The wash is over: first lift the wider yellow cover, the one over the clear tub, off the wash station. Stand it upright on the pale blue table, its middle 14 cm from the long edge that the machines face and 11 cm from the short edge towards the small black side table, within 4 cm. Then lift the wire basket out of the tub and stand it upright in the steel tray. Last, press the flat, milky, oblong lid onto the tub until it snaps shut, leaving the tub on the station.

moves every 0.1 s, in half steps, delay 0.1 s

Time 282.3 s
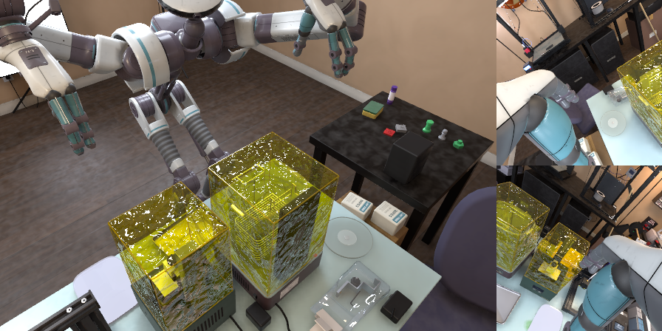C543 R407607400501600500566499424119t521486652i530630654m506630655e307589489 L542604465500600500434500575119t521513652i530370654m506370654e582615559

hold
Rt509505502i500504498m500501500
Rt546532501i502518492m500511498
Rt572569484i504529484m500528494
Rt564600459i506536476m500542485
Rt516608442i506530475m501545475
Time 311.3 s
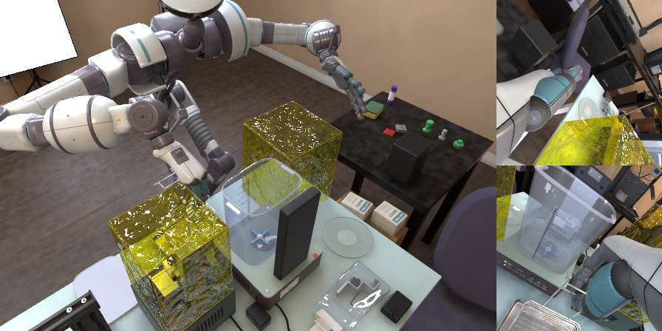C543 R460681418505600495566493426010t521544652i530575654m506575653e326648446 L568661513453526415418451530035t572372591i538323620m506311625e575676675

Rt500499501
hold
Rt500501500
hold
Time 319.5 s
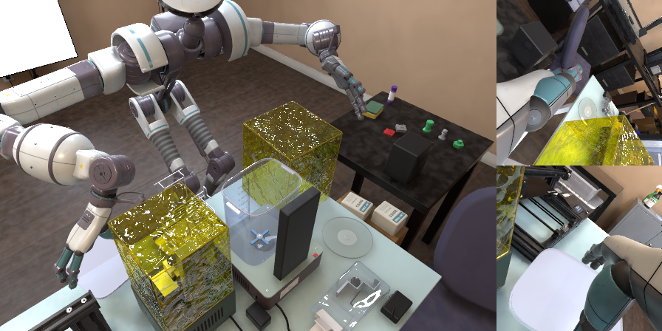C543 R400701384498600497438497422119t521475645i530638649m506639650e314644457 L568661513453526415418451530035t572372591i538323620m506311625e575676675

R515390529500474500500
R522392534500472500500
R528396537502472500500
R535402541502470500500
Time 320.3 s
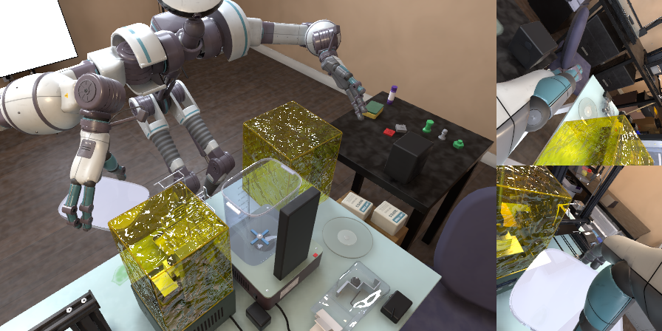C543 R411659399499600497474497403119t521476645i530638649m506639650e313641458 L568661513453526415418451530035t572372591i538323620m506311625e575676675

R576442562502466500500e549498454 Le500500500
R582452563502466500500
R589454569502466498500
R595462572502466500500
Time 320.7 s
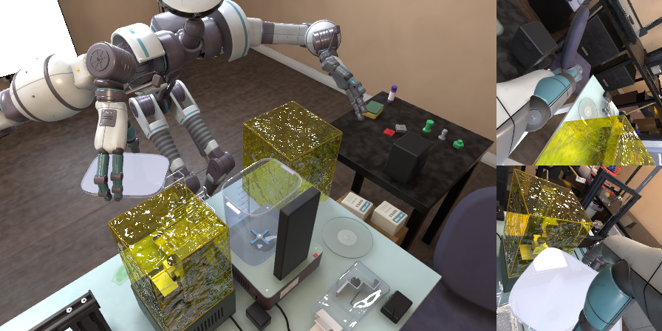C543 R425647411500600497497497400119t522475645i530638649m505638650e322641450 L568661513453526415418451530035t572372591i538323620m506311625e575676675

R590474567502468500500
R592478563502468498500e576492451
R596478556500468498500e584490452
R602480541500466498500t498502501e585490454
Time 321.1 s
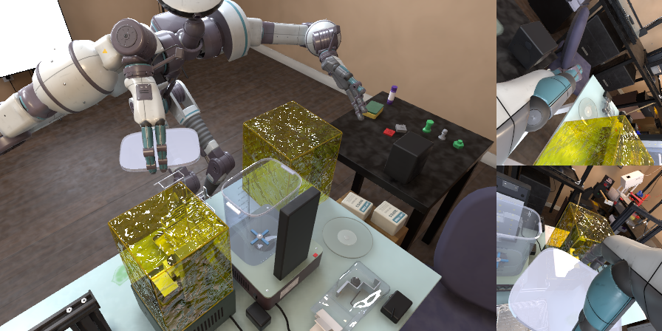C543 R444641426500600497521497402119t522475646i530638649m505638650e338640439 L568662513453526415418451530035t572372591i538323620m506311625e575676675

R610484520502464500500e580478461
R610490489502464500500e572480470
R603496459500468498500
R592506437501472496500
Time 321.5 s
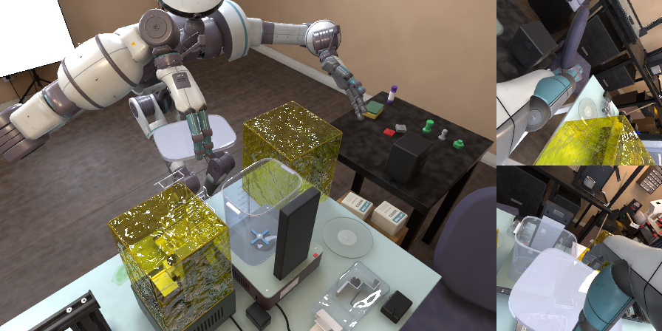C543 R466637430500600497545497411119t521475646i530638649m505638650e355636430 L568661513453526415418451530035t572372591i538323620m506311625e575676675

R583508421501476496500
R577510412500478498500e543514485
R573510411498478498500e543512487
R562510424498482498500e541510489
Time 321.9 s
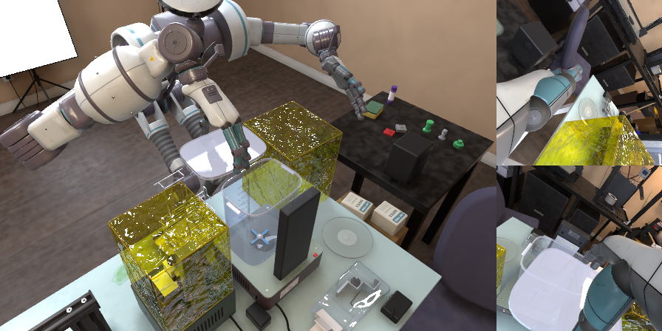C543 R484638416501600498561498420119t521475646i530638649m505638650e367639426 L568661513453526415418451530035t572372591i538323620m506311625e575676675

R547508439498486498500e528508493
R527506460498492498500
R511502482
hold
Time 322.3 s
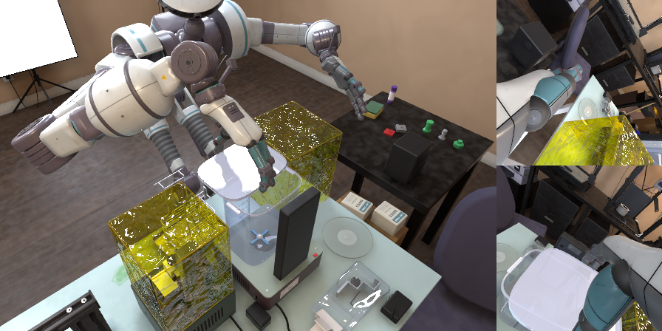C543 R494639404501600498569498428119t521475646i530638649m505638650e374640424 L568661513453526415418451530035t572372591i538323620m506311625e575676675

hold
hold
hold
R518512503
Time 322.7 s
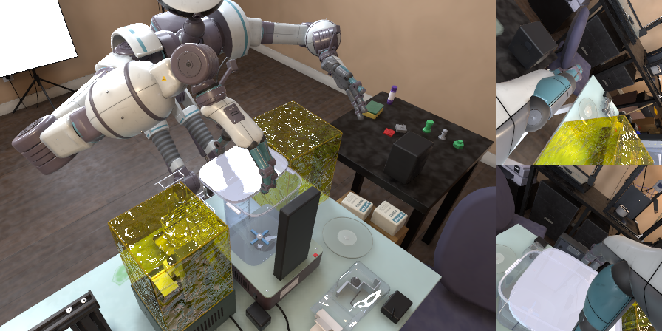C543 R494639403502600498569497428119t521475646i530638649m505638650e374640424 L568661513453526415418451530035t572372591i538323620m506311625e575676675

R537524507500500498500
R551536509
R547536508
R532536506
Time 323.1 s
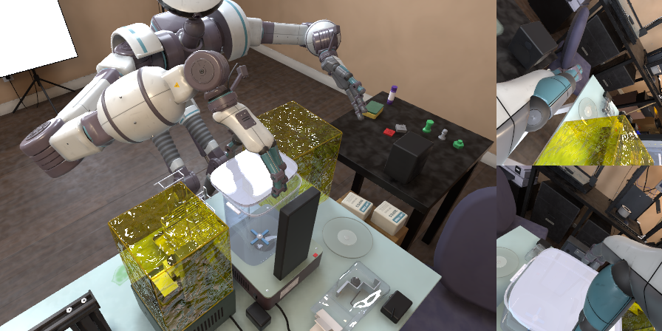C543 R502644405503600498569497428119t521475646i530638649m505638650e378642423 L568662513453526415418451530035t572372591i538323620m506311625e575676675

R515532505
R504528503498500498500
R502526502t501502500
R500524500
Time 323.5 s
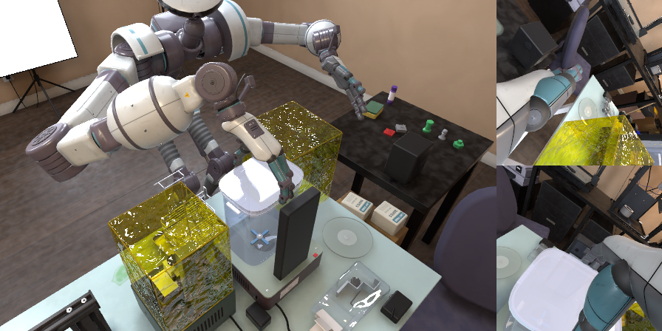C543 R505651405503600497569496428119t521475646i530638649m505638650e381645423 L568661513453526415418451530035t572372591i538323620m506311625e575676675

R500522500e494504501
Re494498501
hold
R500504500
